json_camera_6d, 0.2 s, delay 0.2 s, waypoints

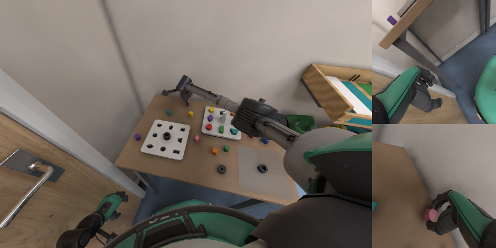R 6 -144 783, 24 58 78, -16 -77 62, 32, tips 15 23 125, 24 70 125, 6 70 126, -10 40 67, -21 39 60. L -303 392 585, -3 63 78, -21 76 -62, 40, tips 15 -19 125, 21 -74 125, 4 -74 125, -12 -75 122, -27 -77 109. Base. Camera 1352, 2 -63 -78
{"right": {"position": [0.006, -0.144, 0.783], "rotation": [-0.957, 0.275, 0.091, -0.162, -0.770, 0.618], "gripper": 0.032, "thumb": [0.015, 0.023, 0.125], "index": [0.024, 0.070, 0.125], "middle": [0.006, 0.070, 0.126], "ring": [-0.010, 0.040, 0.067], "little": [-0.021, 0.039, 0.060]}, "left": {"position": [-0.303, 0.392, 0.585], "rotation": [0.978, 0.177, -0.109, -0.206, 0.756, -0.622], "gripper": 0.040, "thumb": [0.015, -0.019, 0.125], "index": [0.021, -0.074, 0.125], "middle": [0.004, -0.074, 0.125], "ring": [-0.012, -0.075, 0.122], "little": [-0.027, -0.077, 0.109]}, "base": [0.000, 0.000, 0.000]}

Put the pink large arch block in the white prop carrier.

{"right": {"position": [0.006, -0.144, 0.784], "rotation": [-0.957, 0.275, 0.092, -0.162, -0.770, 0.618], "gripper": 0.013, "thumb": [0.018, 0.055, 0.113], "index": [0.022, 0.056, 0.121], "middle": [0.006, 0.054, 0.119], "ring": [-0.010, 0.040, 0.064], "little": [-0.020, 0.039, 0.057]}, "left": {"position": [-0.303, 0.392, 0.585], "rotation": [0.979, 0.175, -0.106, -0.202, 0.756, -0.622], "gripper": 0.040, "thumb": [0.015, -0.019, 0.124], "index": [0.021, -0.075, 0.125], "middle": [0.004, -0.075, 0.125], "ring": [-0.012, -0.075, 0.122], "little": [-0.027, -0.077, 0.109]}, "base": [0.000, 0.000, 0.000]}
